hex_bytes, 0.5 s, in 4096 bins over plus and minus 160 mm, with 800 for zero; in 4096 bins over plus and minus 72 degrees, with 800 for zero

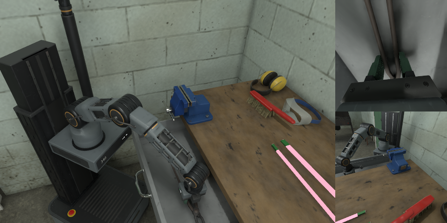R 87 893 551, -5 98 16, 95 0 30, 38. Camera 1663, 0 63 78, 100 0 0

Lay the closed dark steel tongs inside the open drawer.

7F37FE850800800800B1D
